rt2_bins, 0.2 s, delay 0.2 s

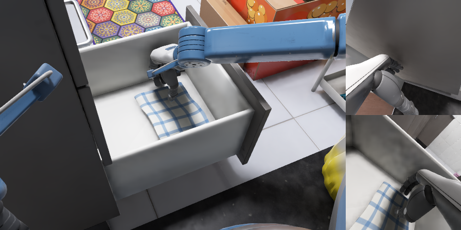R 489 -578 183, -3 2 -100, 75 -66 -3, 54, tips 21 29 177, 33 104 178, 9 104 178, -14 57 94, -30 56 85. L 509 -4 528, 0 0 -100, -100 0 0, 136, tips 21 16 175, 30 -149 177, 6 -149 178, -18 -150 173, -40 -147 146. Camera 236 22 911, 21 -56 -80, -93 -37 2

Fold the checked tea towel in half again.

0 128 128 123 128 128 128 153 128 128 128 128 128 128 128 128 128 128 128 128 128 128 128 128 128 128 128 128 128 0 128 128 128 128 128 128 128 128 128 128 128 128 128 128 128
